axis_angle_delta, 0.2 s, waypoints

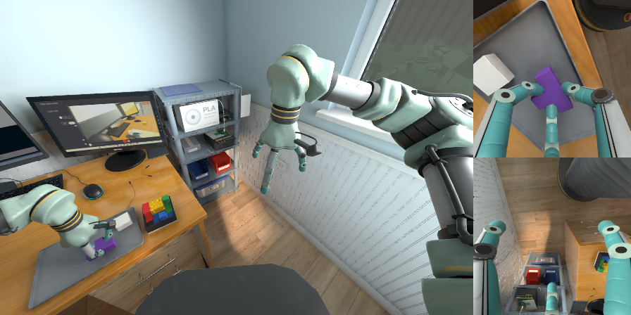R 433 -130 315, 0 0 -100, 0 100 0, 142, tips 0 -82 147, 71 41 147, -71 41 147. L 376 442 48, 0 0 -100, -82 -57 0, 30, tips 0 24 146, 19 -12 145, -19 -12 145. Base. Camera 112 -4 612, 79 -5 -62, -7 -100 0

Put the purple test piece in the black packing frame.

right position: 0.0 0.0 0.0; rotation: 0.76 -0.65 -0.04 0.1
left position: 2.4 -3.2 3.7; rotation: 0.09 0.13 0.99 11.6; gripper: 1.5; thumb: 0.0 -1.0 -0.4; index: -0.8 0.7 -0.4; middle: 0.7 0.7 -0.3
base: 0.0 0.0 0.0
